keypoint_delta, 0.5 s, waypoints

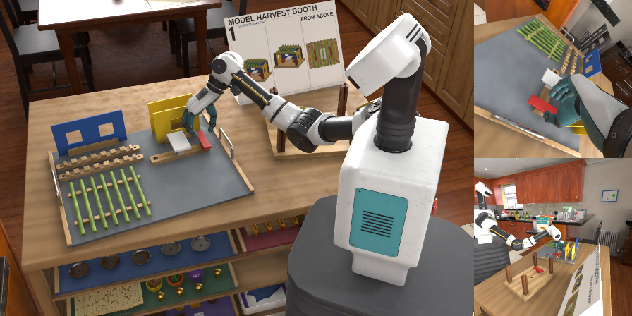R -125 995 1334, 2 100 -3, -93 0 -37, 36, tips 15 22 124, 21 72 125, 4 72 125, -12 73 122, -28 75 110. Base. Camera 1076, -1 64 77, 100 2 0

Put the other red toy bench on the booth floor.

R499532500503501500495500497t500500500i500500500m500500500r500500500l500500500 B500500500
